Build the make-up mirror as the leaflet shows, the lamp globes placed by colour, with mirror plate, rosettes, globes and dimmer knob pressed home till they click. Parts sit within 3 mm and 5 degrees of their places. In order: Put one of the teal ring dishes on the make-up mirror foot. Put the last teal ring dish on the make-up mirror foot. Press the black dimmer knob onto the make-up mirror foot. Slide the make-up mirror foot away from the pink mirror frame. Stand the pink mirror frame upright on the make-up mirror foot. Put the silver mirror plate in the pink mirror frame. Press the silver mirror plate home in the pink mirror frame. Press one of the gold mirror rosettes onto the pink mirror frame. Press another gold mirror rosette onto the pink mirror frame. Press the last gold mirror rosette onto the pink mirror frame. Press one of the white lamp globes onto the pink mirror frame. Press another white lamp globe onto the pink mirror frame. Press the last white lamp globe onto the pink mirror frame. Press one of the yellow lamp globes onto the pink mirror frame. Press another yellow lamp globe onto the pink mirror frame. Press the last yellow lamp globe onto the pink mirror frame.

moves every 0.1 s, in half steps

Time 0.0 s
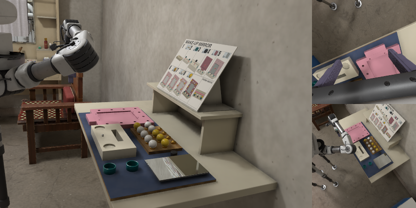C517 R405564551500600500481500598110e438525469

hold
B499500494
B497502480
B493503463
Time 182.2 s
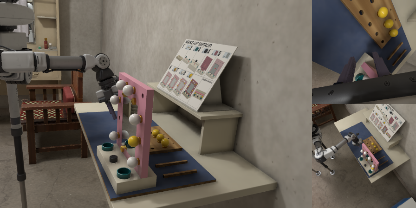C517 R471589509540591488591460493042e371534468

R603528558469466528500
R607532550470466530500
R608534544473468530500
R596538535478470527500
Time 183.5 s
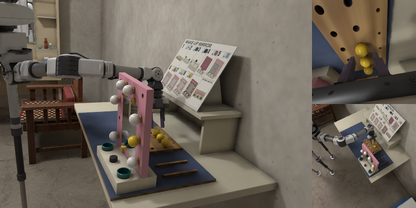C517 R507605523513594468592500539042e418540503

R499500498
hold
hold
hold
R499518498
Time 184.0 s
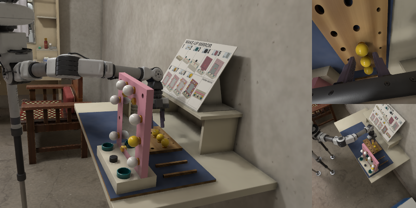C517 R507605522513594468592500539042e418540502

R497536500
R496540501
R497532502500500500483
R498518501
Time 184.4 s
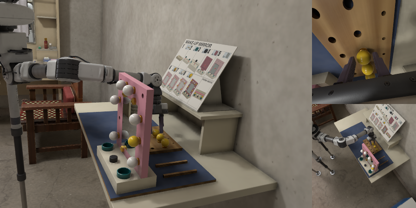C517 R506612522513594468592500538042e418544502

hold
hold
R500496500
R500476500502502499500
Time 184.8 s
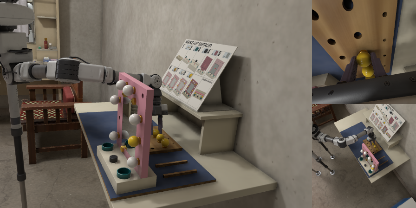C517 R506612523513594468592500538033e418544502

R497452500505504494500
R484434495513516480500
R466430488523530468500
R440436477531538462500e403472400
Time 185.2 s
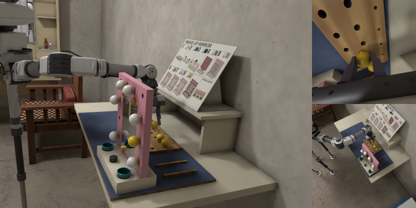C517 R503600522523594474595484527033e410537493

R418446471537540460500
R404458465540540460500
R397466462542540463500
R395474454546538468500
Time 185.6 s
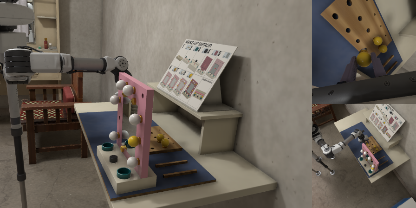C517 R484590515545589490588454491033e381535471

R398476444547534470500
R406482428545530474500
R416486418545528476500
R428488411550528477500e348602487
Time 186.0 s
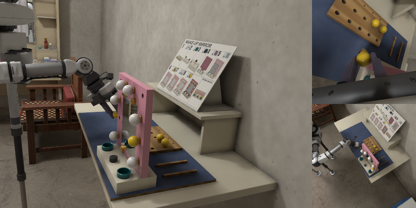C517 R464586501561579505572447455033e346548460

R442488409555526476500
R461488412559524478500
R480486423562522479500
R497490440564518479500
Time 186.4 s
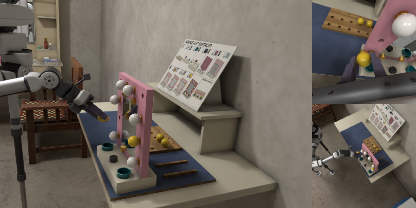C517 R454583483576561523553463424033e323571462

R510490453563516480500
R522490473556512485500
R530492490547508490500
R532494503534504492500
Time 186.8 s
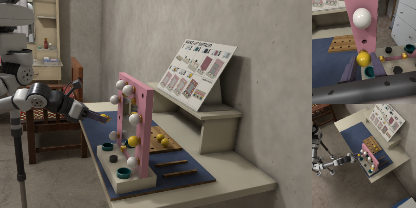C517 R458581476584539537543492410033e324588466

R528498507520502497500
R516498505509502498500
hold
hold
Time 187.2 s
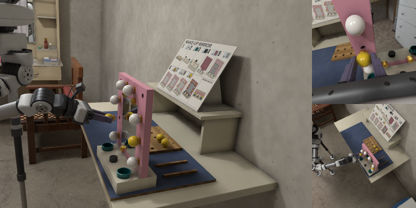C517 R462580477586534539542500409033e327590466

hold
R508504501
R518506504
R519504506
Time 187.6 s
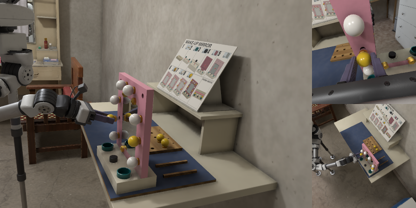C517 R464581478585534539542500409033e329590466

R516500505
R514498505
R514500505
R512500506
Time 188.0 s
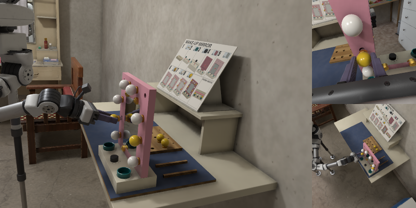C517 R467581479585534539542500409033e331589465

R509500506
R508500504
R508500504
hold
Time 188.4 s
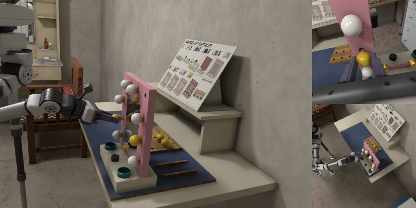C517 R468581479585534539542500409033e332589465

hold
R496500498
R493500498
R493500498
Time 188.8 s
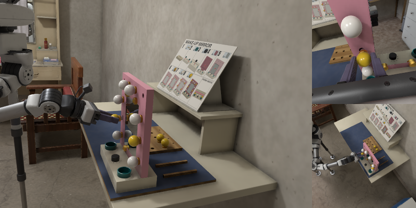C517 R467581479586534539542500409033e332589465

hold
hold
hold
R494500499500502500500
R487502500500506500500
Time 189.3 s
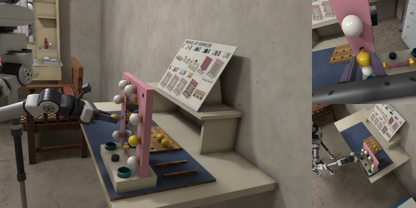C517 R466581479586534538541500409033e331589465

R487500500500508500500
R490498500500506500500
R496500501500504500500
hold
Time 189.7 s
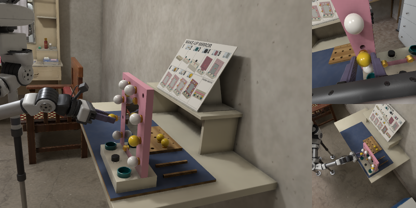C517 R465581479587534535537500407033e328589466

hold
hold
R510500503
R518500507
R519500508
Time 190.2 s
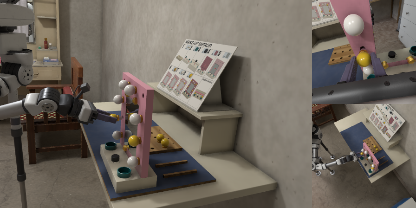C517 R467581480587534535537500407033e329588465

R516500505
R514500505
R514500505
R514500505
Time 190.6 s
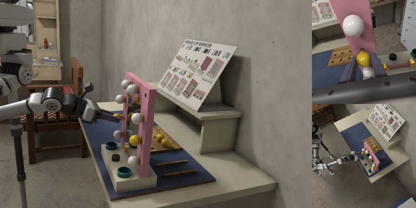C517 R469581481587534535537500407033e331588464

R511500504
R508500504
R507500502
hold
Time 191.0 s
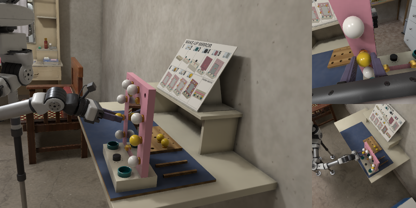C517 R471581482587534535537500407033e333587464

hold
R495500496
R492500496
R492500496
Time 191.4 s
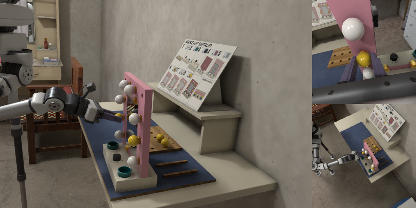C517 R470581481587534535537500407033e332587464

hold
hold
hold
R486500495502504499500
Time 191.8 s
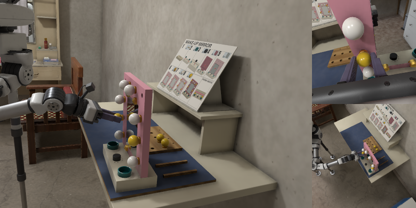C517 R470581481588534535537500407033e332587464

R473500490500508497500
R477500492500506497500
hold
hold
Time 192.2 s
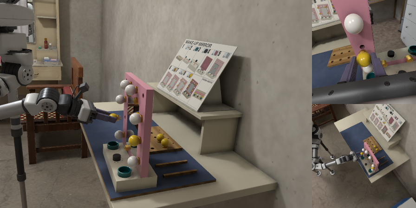C517 R466581480589532532534500406033e327588465

hold
hold
hold
R503500500
R511500504
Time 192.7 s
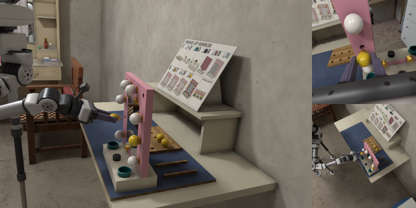C517 R466581480589532532534500406033e327588465

R520500510
R522500509
R519500506
R515500504
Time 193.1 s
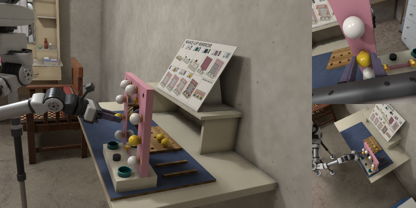C517 R471581482589532532534500406033e331587464

R514502505
R511502504
R508502504
R508502504
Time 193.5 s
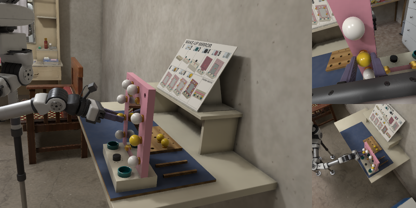C517 R472581482589532532534500406033e333587464

R510502503
hold
hold
R499504498
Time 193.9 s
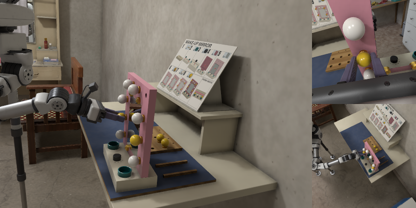C517 R473581483589532532534500406033e334586464

R493504498
hold
hold
hold
hold
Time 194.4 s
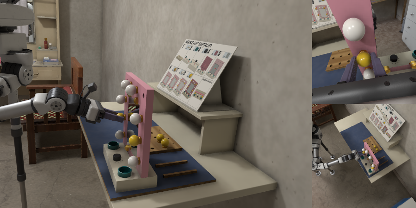C517 R472581482589532532533500406033e333587464

R500502500500500500514
R500502500500500500509
hold
hold
R500500500
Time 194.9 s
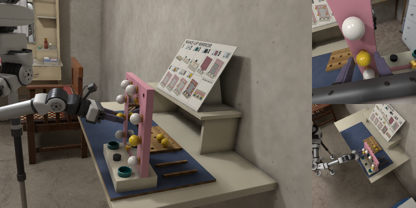C517 R472581482589532532533500406046e333587464

hold
R489500496498500501500
R472500489497500502500
R458502487484498505500
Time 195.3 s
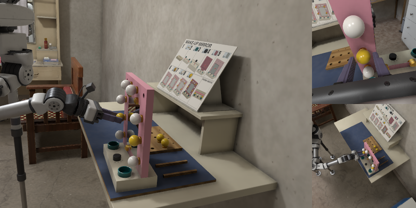C517 R469581481589533531533499406042e330587464

R453506490464498509500
R454508505448496514500
R456510521439492518500
R463512538434488522500
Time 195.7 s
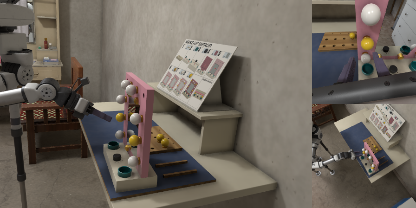C517 R460583482584550520538471412042e322574463

R477514552434484525500
R497512560438480527500
R522510559439478528500
R550510557440474530500
